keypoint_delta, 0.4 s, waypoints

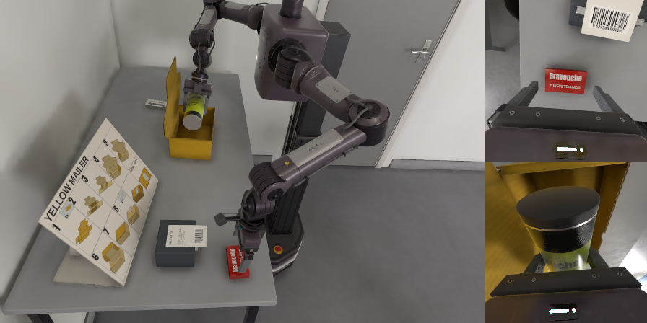R -124 707 1137, -9 91 -41, 99 10 1, 71. L 78 785 530, -12 99 -2, -14 0 99, 110. Base. Camera 855, 7 64 76, 99 -11 0

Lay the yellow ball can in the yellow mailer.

R502563510481485499456505499 L500500501499499504501499495
